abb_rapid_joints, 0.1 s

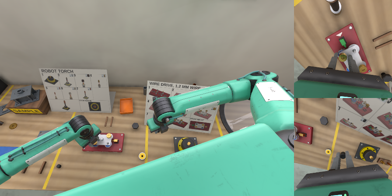R joints 58 47 -93 131 -127 84 -100, 369 -162 183, 5 1 -100, 11 -99 0, 17. L joints 42 40 -79 105 49 -80 97, 456 177 66, 0 2 -100, 54 -84 -1, 33. Torso joints 832. Base. Head -18 53. Camera 126 -23 815, 57 -19 -80, -31 -95 0
T_ROB_R: MoveAbsJ [57.8,46.8,-93.3,130.6,-127.2,84.1,-99.9], vmax, fine, tool0;
T_ROB_R: g_MoveTo 16.9;
T_ROB_L: MoveAbsJ [41.8,40.4,-78.8,104.8,49.0,-79.9,97.4], vmax, fine, tool0;
T_ROB_L: g_MoveTo 33.5;
Set_torso [832.4];
Set_base [0.0,0.0,0.0];
Set_head [-18.0,53.0];

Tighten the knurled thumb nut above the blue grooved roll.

T_ROB_R: g_MoveTo 0.1;
T_ROB_L: MoveAbsJ [41.8,40.5,-78.7,104.8,49.3,-79.8,97.1], vmax, fine, tool0;
T_ROB_L: g_MoveTo 4.1;
Set_head [-17.9,53.0];
